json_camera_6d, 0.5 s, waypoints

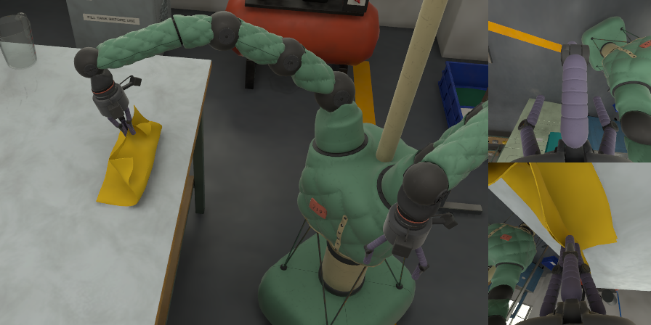R -325 -88 1567, 26 67 69, -96 11 26, 7. L 312 202 1165, -4 68 74, -64 -58 50, 102. Camera 2027, 4 -68 -73
{"right": {"position": [-0.325, -0.088, 1.567], "rotation": [-0.097, 0.731, -0.675, -0.960, 0.109, 0.256], "gripper": 0.007}, "left": {"position": [0.312, 0.202, 1.165], "rotation": [-0.765, 0.452, -0.459, -0.643, -0.582, 0.499], "gripper": 0.102}}

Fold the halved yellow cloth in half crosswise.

{"right": {"position": [-0.378, -0.056, 1.611], "rotation": [-0.096, 0.729, -0.677, -0.962, 0.107, 0.253], "gripper": 0.005}, "left": {"position": [0.311, 0.202, 1.165], "rotation": [-0.765, 0.453, -0.458, -0.643, -0.581, 0.499], "gripper": 0.102}}
